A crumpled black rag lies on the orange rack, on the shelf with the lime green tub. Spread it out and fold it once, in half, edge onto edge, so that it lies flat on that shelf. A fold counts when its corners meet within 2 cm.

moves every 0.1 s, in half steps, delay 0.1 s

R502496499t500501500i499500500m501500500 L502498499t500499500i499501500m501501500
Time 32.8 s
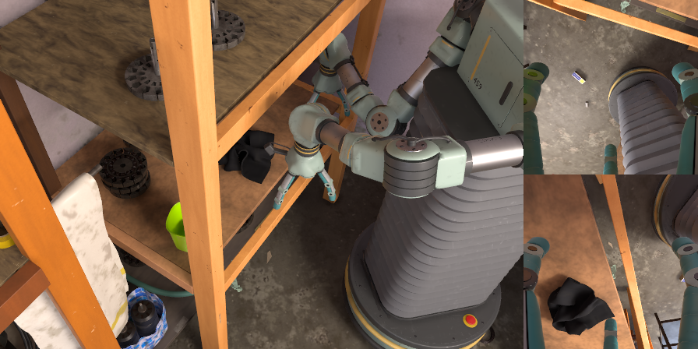C550 R557788567500600500521500402142t500418647i571541647m429541647e593747510 L531755457500600500479500598142t500582647i571459647m429459647e572671405

R492498497501496502500t500509500i492496500m508496500 L501504497501498502500t500491500i492505500m508505500
R476498494500490506500t500512500i490494500m510494500 L497514497503496501500t500488500i490506500m510506500
R455500490503482512500t500511500i491494500m509494500 L491530495503494503500t500489500i490505500m510505500
R432502486504472516500t500508499i491495499m509495499 L485544495506490504500t500492500i491505500m509505500
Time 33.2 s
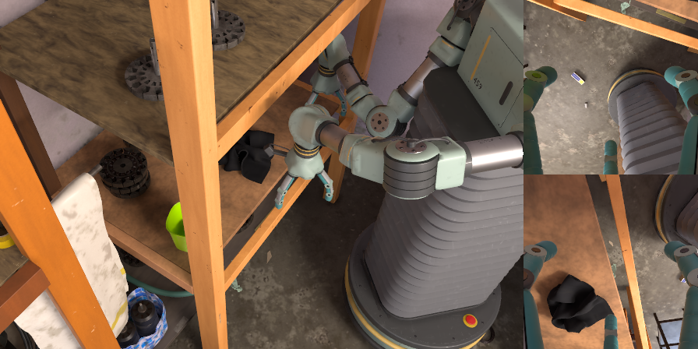C550 R554788567499600500524500403128t500428647i562536647m438536647e593747510 L531757457500600501477499597128t500572647i562464647m438464647e572672405

R417504481505466519500t500506500i491495500m509495500 L483554494507488506500t500494500i490506500m510506500
R408504480508464520500t500505500i491495500m509495500 L480558493507486508500t500495500i490506500m510506500
R408504480509464522500t500506500i490494500m510494500 L478560494507486508500t500495500i490506500m510506500
R408504480509464522500t500507500i490494500m510494500 L478558494509486507500t500493500i490506500m510506500
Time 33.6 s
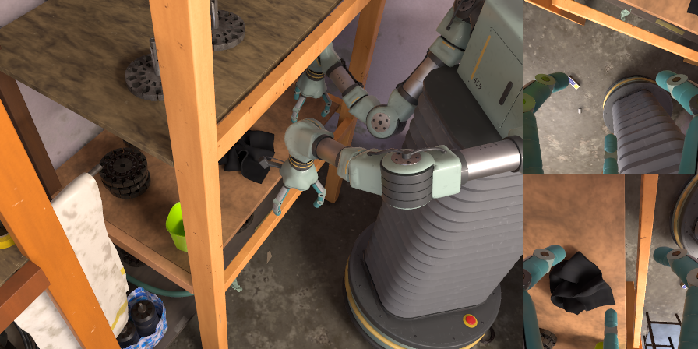C550 R540790564488599502542507410106t500436647i552530647m448530647e593748513 L527766456496600504471495596105t500564647i551471647m449471647e573679405

R412504479511464522500t500508500i490494500m510494500 L479552495509486507500t500492500i490506500m510506500
R414506478513462521500t500508500i490494500m510494500 L479544495510486509500t500492500i490506500m510506500
R417506479513462521500t500508500i490494500m510494500 L480538497510484509500t500491500i490506500m510506500
R420508482514462520500t500508500i490494500m510494500 L480534497512484508500t500491500i490505500m510505500
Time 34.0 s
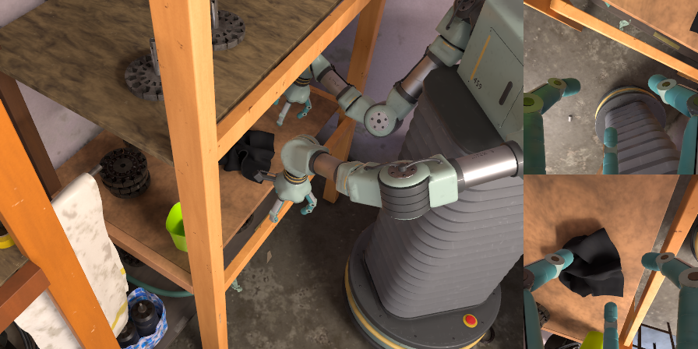C550 R524791561476597504559518422081t500446647i540523647m460523647e592747514 L523775456492599509463488592081t500555647i539477647m461477647e574688405

R422508481514464520500t500508500i495497500m505497500 L480532499512482508500t500492500i495503500m505503500
R424510481516464518500t500511500i496498500m504498500 L480532497512482508500t500489500i496502500m504502500
R431508482515468516500t500512500 L482528498511484506500t500488500
R443506486514472514500t500503499i494496498m506496498 L484522498511488506500t500494499i491505498m509506498
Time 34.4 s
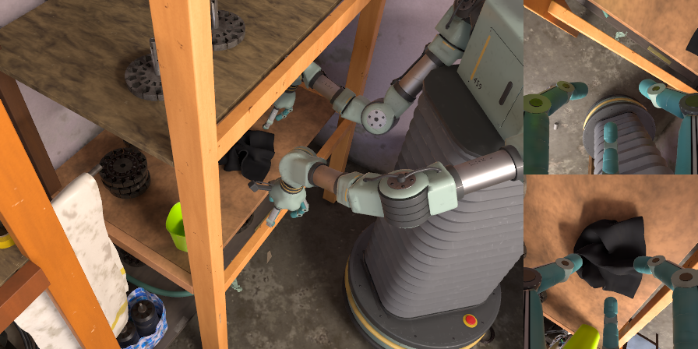C550 R510793558465594506572531438063t500457647i533519647m467519647e589746515 L519781456486598515455481587062t500543647i532481647m468481647e575694405

R464502491t500509497i485491495m515491495 L491514499t500497500i499500500m501500500
R483498494505490507500t500503499i497498499m503498499 L497504499503496503500t500498500
R495496498t500509498i493496498m507496498 L502500499
Rt500499502i508505503m492505503 Li502499500m498499500
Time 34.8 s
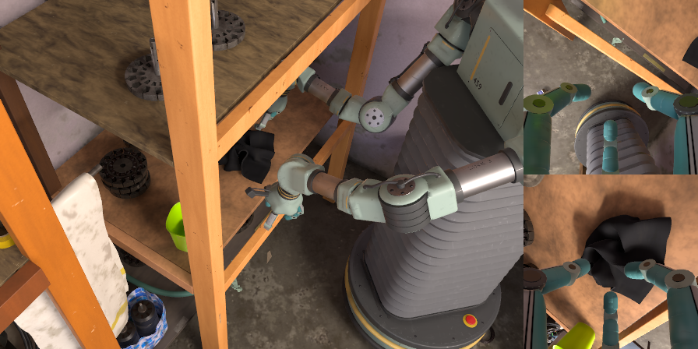C550 R504794556460591507576537447044t500465645i524514644m476514644e588746516 L517784456484597518451476584055t500537647i530482647m470482647e577698405

hold
hold
hold
hold
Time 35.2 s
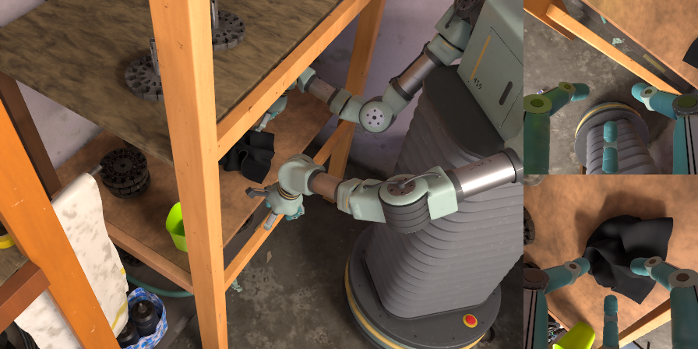C550 R503794556460591507576538448055t500464647i531518647m469518647e588746516 L517784456484597518451476584056t500536647i531482647m469482647e577698405

R504494499 L504494500
R506494500
L504494500
hold
R502496499
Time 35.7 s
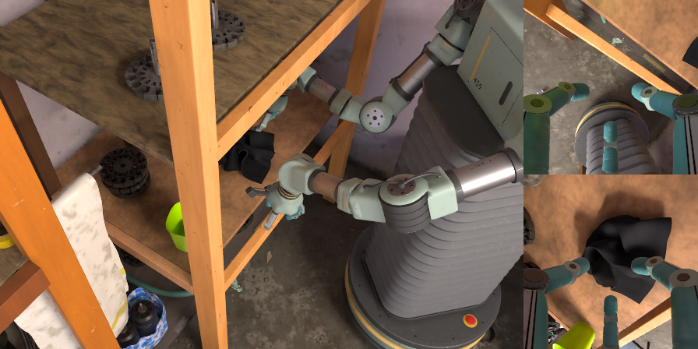C550 R504794556460591507576538448055t500464647i531518647m469518647e588746516 L517784456484597518451476584056t500536647i531482647m469482647e577698405

L504496499
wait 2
R502494499
hold
Re494504500 Le499506503
hold
Re491512499 Le497510499
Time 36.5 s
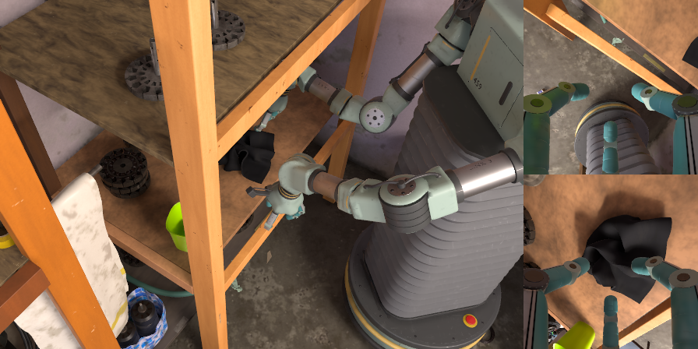C550 R504794556460591507576538448055t500464647i531518647m469518647e588746516 L517784456484597518451476584056t500536647i531482647m469482647e577697404

Re491514499 L502494499e497508497
Re491518499 Le497510497
Re492520501 Le496510495
Re490522502 Le496512495
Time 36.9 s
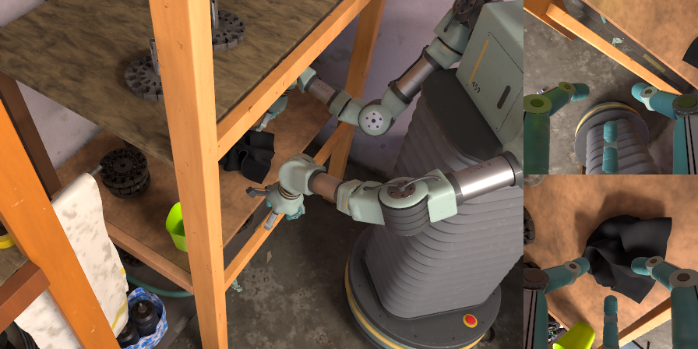C550 R504794556460591507576538448055t500464647i531518647m469518647e587749516 L517784456484597518451476584056t500536647i531482647m469482647e576698403

Re489524500 Le496514495
Re487526501 Le496514495
Re487528501 Le496514495
Re486530501 Le497516493
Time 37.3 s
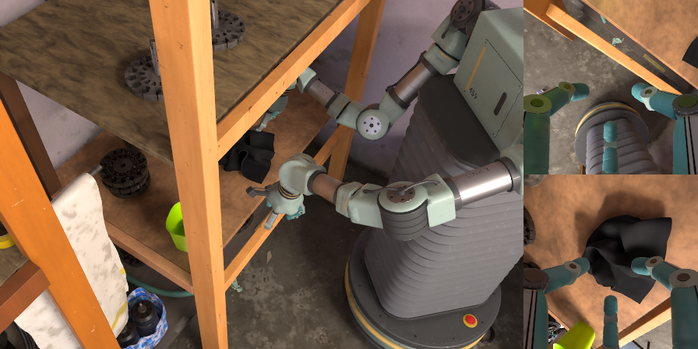C550 R504794556460591507576538448055t500464647i531518647m469518647e586753516 L517784456483597518451476584056t500536647i531482647m469482647e576700402

Re486532501 Le497516493
R502494499e484534502 Le497518493
Re482536503 Le497518493
Re483538505 Le498518494
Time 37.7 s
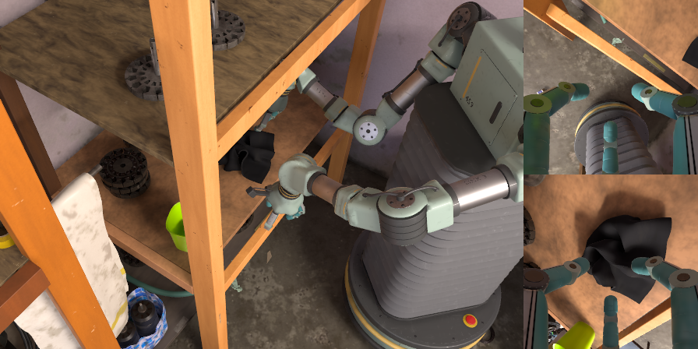C550 R504794556460591507576538448055t500464647i531518647m469518647e585759516 L517784456484597518451476584056t500536647i531482647m469482647e575702400

Re481538505 Le498520494
Re481536505 Le498520494
Re478534504 Le499520496
Re478534504 Le499520496
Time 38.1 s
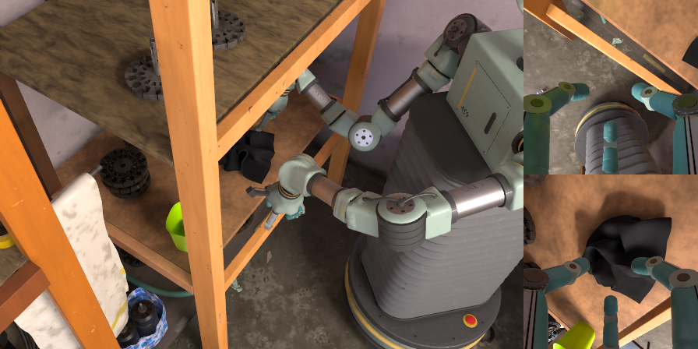C550 R504794556460591507576538448055t500464647i531518647m469518647e582767516 L517784456483597518451476584056t500536647i531482647m469482647e575706398

Re478534504 Le499520496
Re477534507 Le499520496
Re477534507 Le499522498
Re477532507 Le499522498
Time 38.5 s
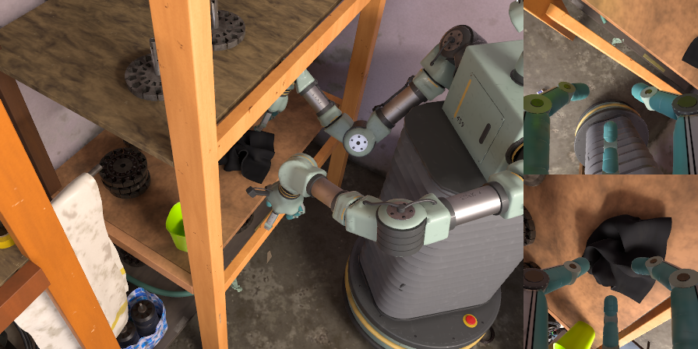C550 R504793556459591507576538448055t500464647i531518647m469518647e579772517 L517784456483597518451476584056t500536647i531482647m469482647e575708397

Re476530505 Le500522500
Re475528503 Le500520500
Re475528503 Le500522500
Re473526502 L502496499e500522500
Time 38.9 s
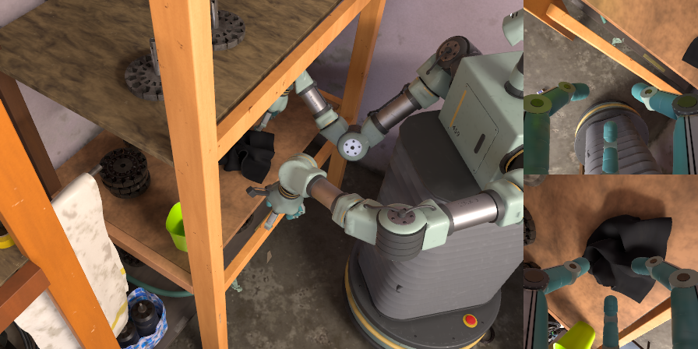C550 R504793556460591507576538448055t500464647i531518647m469518647e576777518 L517784456484597518451476584056t500536647i531482647m469482647e575711396

Re472524500 Le501522502
Re471522496 Le501522502
Re469520493 Le501524502
Re469516486 Le501526504
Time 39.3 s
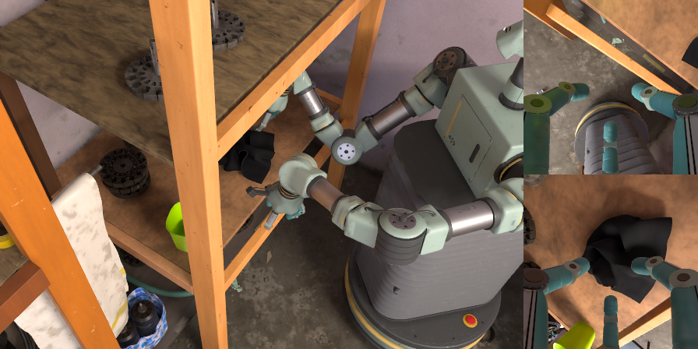C550 R504793556460591507576538448055t500464647i531518647m469518647e571782518 L517784456484597518451476584056t500536647i531482647m469482647e576714396

Re469512482 Le501526504
Re468506478 Le501524504
Re469502476 Le502524506
Re471500475 Le502524506
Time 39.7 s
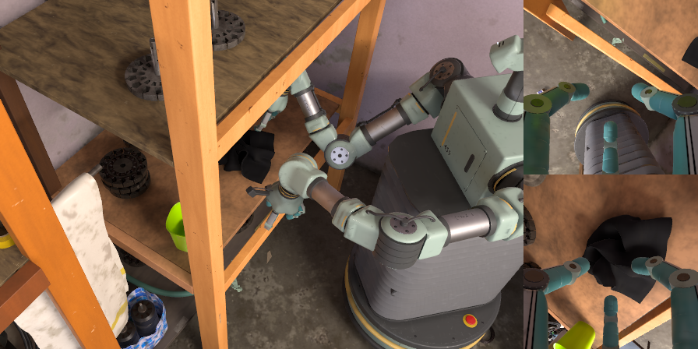C550 R504793556459591507576538448055t500464647i531518647m469518647e566784514 L517784456484597518451476584056t500536647i531482647m469482647e576718396

Re473500476 Le502524506
Re475498480 Le503524507
Re477500481 Le503524507
R503498501e478500483 Le503524507
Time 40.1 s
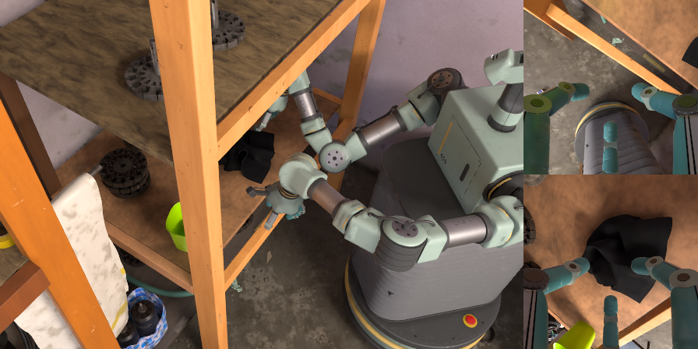C550 R504793556459591506576538448055t500464647i531518647m469518647e561783509 L517784456484597518451476584056t500536647i531482647m469482647e577721396

Re479500485 Le504526509
Re482500486 Le504526509
Re485500489 L503498501e504524509
Re488500492 Le501520508
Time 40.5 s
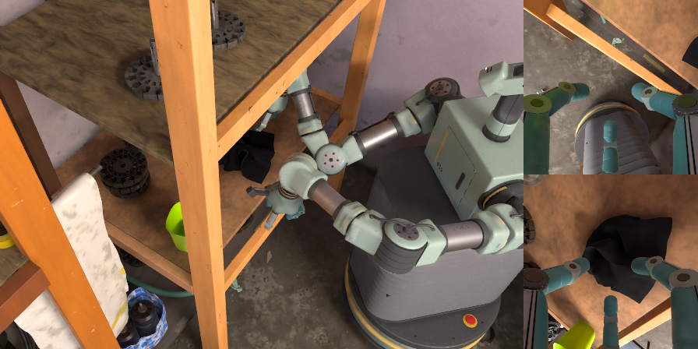C550 R504794556460591506576538448055t500464647i531518647m469518647e558782506 L517784456484597518451476584056t500536647i531482647m469482647e578725397

Re491502495 Le501518508
R504498499e492506497 L502500499e501516508
Re493506498 Le501514508
hold
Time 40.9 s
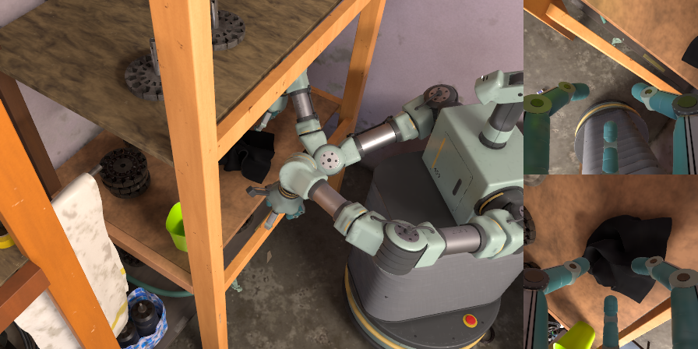C550 R504793556460591507576538448055t500464647i531518647m469518647e556781504 L517783456484597518451476584056t500536647i531482647m469482647e579727398

Re496504500 Le500512506
hold
hold
Re497506503 Le500510504
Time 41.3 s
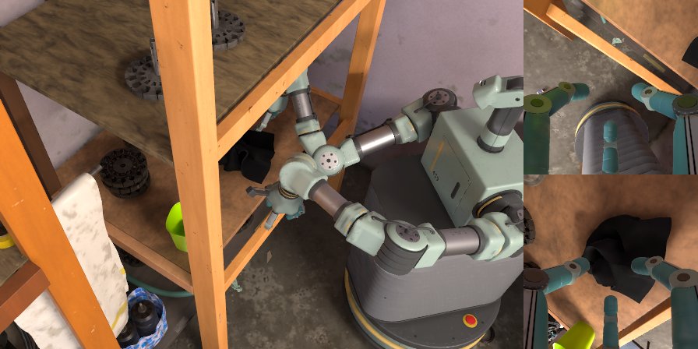C550 R504794556460591507577538448055t500464647i531518647m469518647e555781503 L517784456484597518451476584056t500536647i531482647m469482647e579728398

hold
hold
hold
hold
